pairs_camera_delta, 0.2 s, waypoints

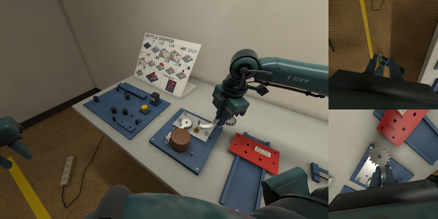R 203 39 468, 1 73 68, 21 66 -72, 13. L -408 138 357, 0 74 67, 78 -42 47, 32. Base. Head -18 42. Camera 1278, 0 -74 -67

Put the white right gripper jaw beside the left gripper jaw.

R: position x=-50 y=+4 z=-5 rotation rx=-0.5 ry=-18.9 rz=-17.0 grip=-13 | L: position x=+0 y=+0 z=+0 rotation rx=+0.0 ry=+0.0 rz=-0.1 | base forward=+0 left=+0 turn_left=+0.0 | head pan=+0.1 tilt=+0.0
